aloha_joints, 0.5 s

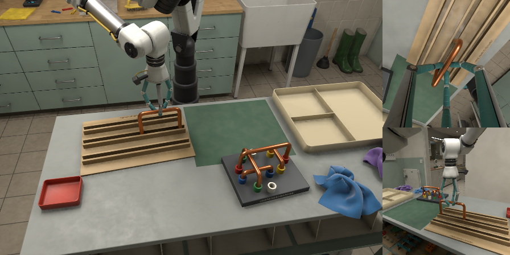R joints 55 131 -76 124 -78 66 42, 172 -526 122, -1 0 -100, -66 75 0, 18, tips 0 -15 200, 14 9 200, -12 8 200. Torso joints 376. Base. Camera 647 -1203 814, -33 65 -69, 89 46 1
[0.960, 2.294, -1.327, 2.159, -1.363, 1.146, 0.728, 0.10, 0.000, -0.015, 0.200, 0.014, 0.009, 0.200, -0.012, 0.008, 0.200, 0.376, 0.000, 0.000, 0.000]

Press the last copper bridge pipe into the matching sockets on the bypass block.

[0.973, 2.332, -1.248, 2.161, -1.305, 1.224, 0.709, 0.00, 0.000, -0.015, 0.199, 0.005, 0.003, 0.200, -0.003, 0.002, 0.200, 0.375, 0.000, 0.000, 0.000]
